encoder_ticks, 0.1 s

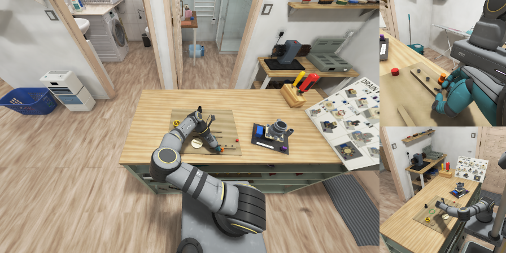R joints -72 78 -71 102 36 84 159, 375 -2 18, 15 -51 -85, -96 -28 0, 8, tips 15 24 91, 14 54 92, 5 36 62. Torso joints 592. Base. Head 0 53. Camera 14 160 676, 60 0 -80, 0 -100 0
1229,2939,1239,3212,2454,3007,3856,8,15,24,91,14,54,92,5,36,62,592,0,0,2048,2047,2650

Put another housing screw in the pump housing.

1229,2940,1240,3212,2455,3007,3857,7,15,26,91,14,53,92,5,36,63,592,0,0,2048,2049,2650
